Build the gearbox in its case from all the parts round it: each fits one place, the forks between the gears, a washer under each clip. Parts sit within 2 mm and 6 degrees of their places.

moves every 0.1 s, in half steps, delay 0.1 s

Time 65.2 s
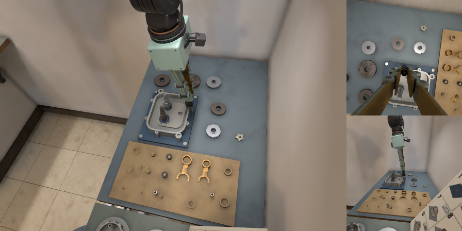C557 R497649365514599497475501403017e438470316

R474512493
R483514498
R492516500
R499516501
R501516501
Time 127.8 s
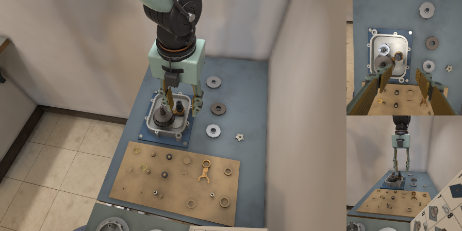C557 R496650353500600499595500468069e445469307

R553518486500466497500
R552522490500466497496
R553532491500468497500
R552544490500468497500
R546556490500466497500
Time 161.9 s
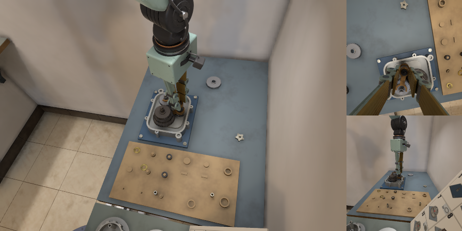C557 R491656363498600500443499418026e445474316

R499504501
R499504501
R500502500
R500504500
R500506500
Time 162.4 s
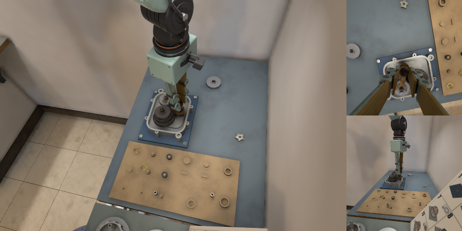C557 R491657363498600500443499418026e445475316

hold
R501504499
hold
hold
hold
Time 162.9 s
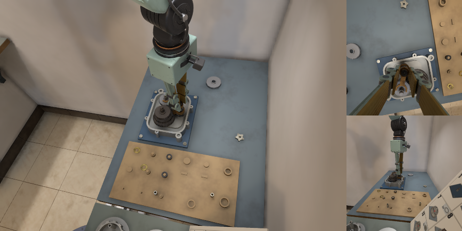C557 R491657363498600500443499418026e446475316

R499502499
R499500499500500500515
hold
R500500500500500500510
hold
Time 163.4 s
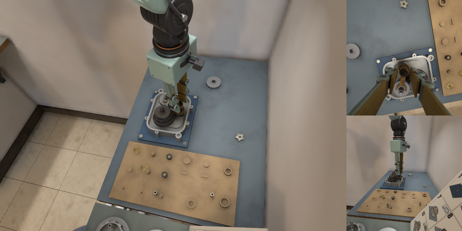C557 R491657363499600500443499418042e445475316

hold
hold
R500498500
R500492500
R500484500
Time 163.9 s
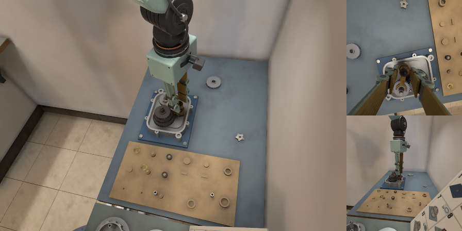C557 R491657363499600500443499418036e445475316

R500474500
R501468499
R500468500
R499474501
R499486501
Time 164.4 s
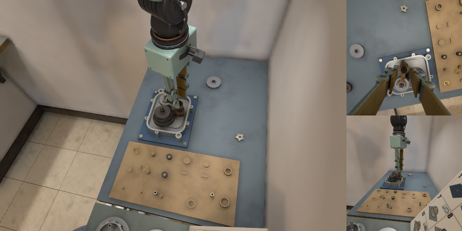C557 R491650363499600500443500418036e442471313

hold
hold
R500500500
R501498501
R508500509500502500500
R518500519500504500510
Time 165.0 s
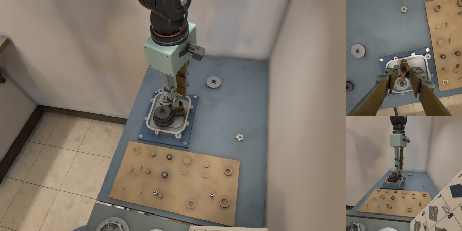C557 R491648363499600500443499418036e442470312

R533502535500508500500
R544502547500510500518
R550506555500512500500
R551512556500514500507
R553520558501516499500
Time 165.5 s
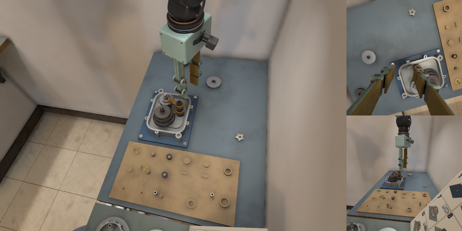C557 R501649375498600499436498423060e446476318

R552526559503516497507
R550526561503516497500
R550526561503516497504
R549536557503514497500
R545546551503512497500
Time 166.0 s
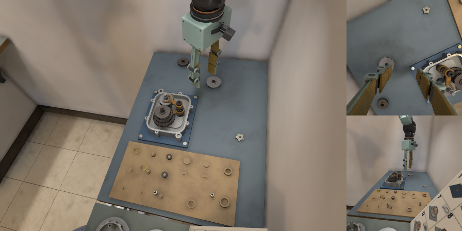C557 R513655389497600499426497433072e455491328

R540556546504508496500
R534560541504506496500
R523554531
R515544522
R508532509504502496500
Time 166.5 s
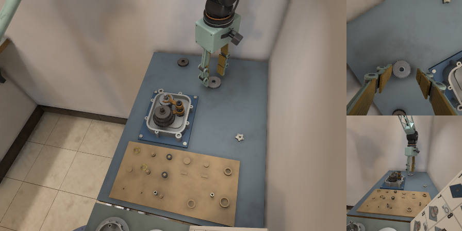C557 R523670402497600498421497439072e463508337

R506526502
R503522500
R501518499
R500512500
R500508500
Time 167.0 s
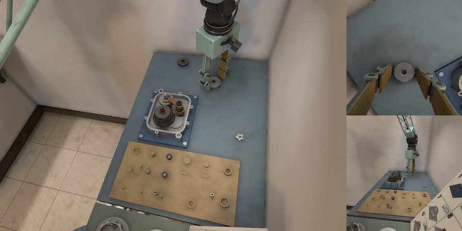C557 R524676402499600500421499439072e465513339

hold
hold
hold
R500500500500500500491
hold
hold
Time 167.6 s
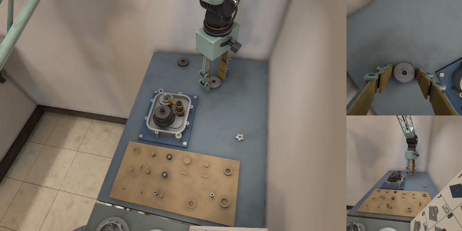C557 R524677402499600500421499439072e465513339

hold
R500500500500500500485
hold
hold
hold
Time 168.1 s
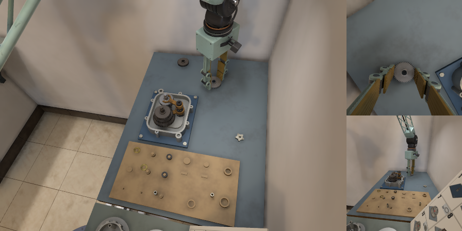C557 R524677402499600500421499439057e465513339

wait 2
R499494501
R499484501
R499470501
R497458497
R485444490
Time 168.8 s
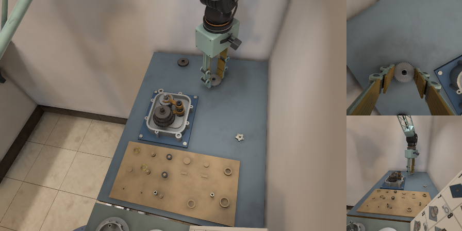C557 R524673403499600500421500439057e464511339

R472432480
R464424474
R458422468
R448434465
R440448460
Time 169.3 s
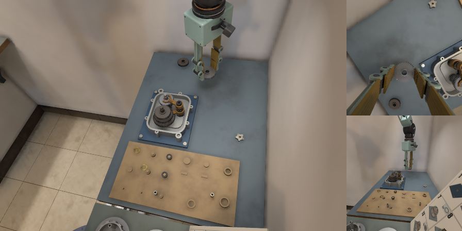C557 R516654396500600502421501439057e456495331

R435464453
R433472449
R432484450
R432492453
R437498457
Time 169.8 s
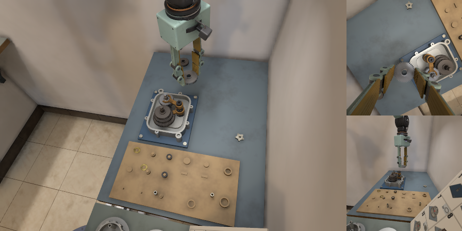C557 R498647384501600502421501439057e444478322

R441500458
R444502461
R448502465
R459502474
R472502483
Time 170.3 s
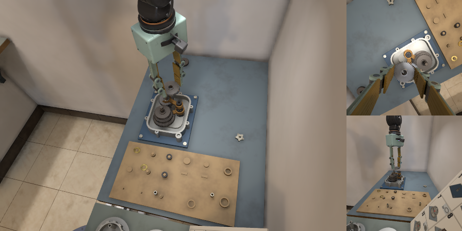C557 R483647373500600501421501439057e436470317

R484502491
R491500495
hold
hold
hold
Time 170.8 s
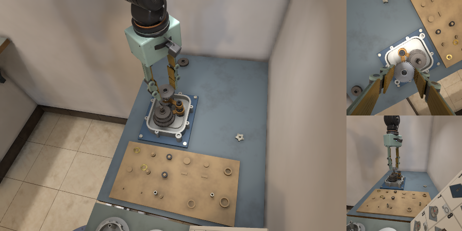C557 R479648371499600500421499439057e435469317

R500500500
R499502501
R499504501
R499504501
R499504499
R500502500
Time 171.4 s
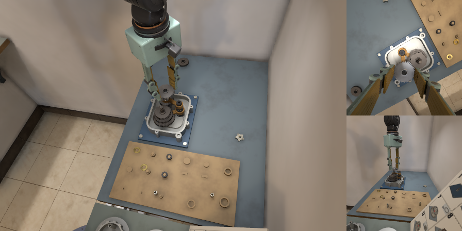C557 R479649372499600500421499439057e435470318

R500500500
hold
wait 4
R499500501
R497500500
hold
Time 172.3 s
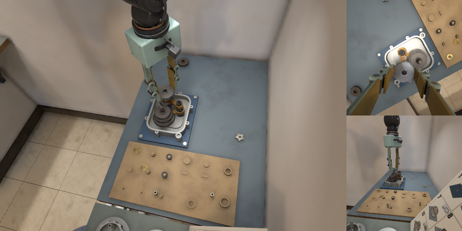C557 R479649372499600500421499439057e435470318

R499498499
hold
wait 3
R500500500
R500504500
R500506500
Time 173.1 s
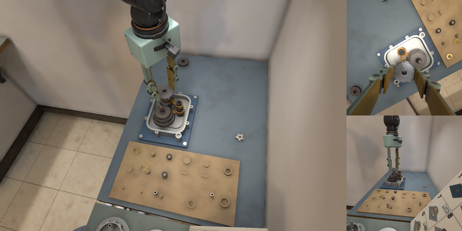C557 R479649372499600500421499439057e435470318

R500506500
R500504500
R500504500
hold
R500500500
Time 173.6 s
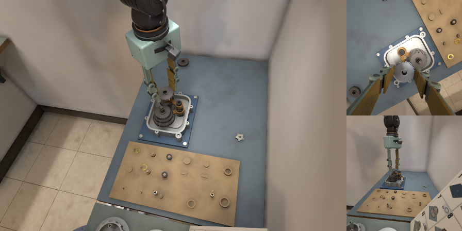C557 R479651372499600500421499439057e436471319

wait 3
R500500500
R500502500
R500504500
R501504499
R501504499
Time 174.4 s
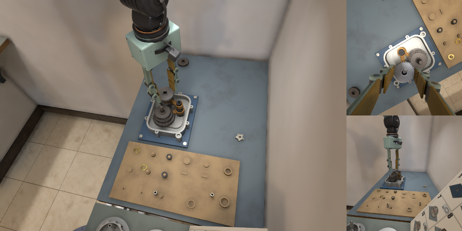C557 R479652372499600500421499439057e436471319

hold
R499502499
R500504500
hold
hold
